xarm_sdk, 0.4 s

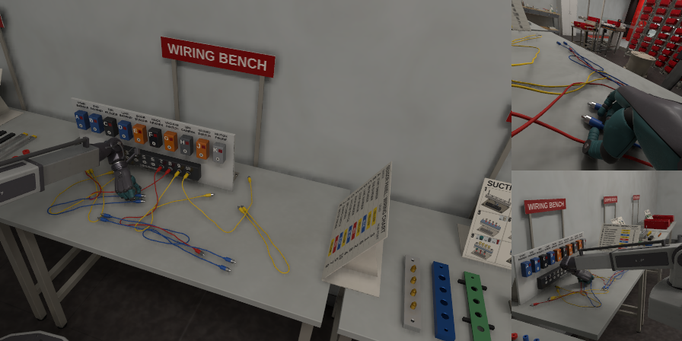R 712 -58 0, 29 -33 -90, -75 -66 0, 9, tips 18 27 104, 18 67 105, 6 36 87, -9 32 79, -18 33 70. Base. Camera -51 -1108 1047, 68 44 -58, 58 -82 6
arm.set_servo_cartesian([712.4, -58.4, 0.0, 179.9, -26.1, -48.4])
arm.set_gripper_position(85)
arm.move_thumb(17.6, 27.1, 103.6)
arm.move_index(17.7, 66.8, 104.6)
arm.move_middle(6.2, 35.9, 86.6)
arm.move_ring(-8.5, 31.9, 78.6)
arm.move_little(-18.1, 32.5, 70.4)
base.move(0.0, 0.0, 0.0)

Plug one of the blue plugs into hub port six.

arm.set_servo_cartesian([714.0, -56.3, -5.7, 179.9, -26.0, -48.4])
arm.set_gripper_position(89)
arm.move_thumb(17.0, 26.7, 103.5)
arm.move_index(17.8, 67.0, 105.0)
arm.move_middle(6.4, 36.7, 87.1)
arm.move_ring(-8.6, 31.1, 77.3)
arm.move_little(-17.8, 32.8, 70.8)
base.move(-0.1, 0.1, 0.0)
